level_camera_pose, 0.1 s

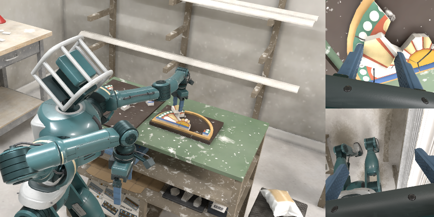R -57 828 920, 0 100 0, -20 0 -98, 110. L 172 1051 1859, -1 100 0, 47 1 -88, 52. Base. Camera 1965, 4 50 87, 100 -8 0
R486707480500600500480500402110 L543763715499600500547501412052 B500500500

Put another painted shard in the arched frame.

L555764713500600500540500408042
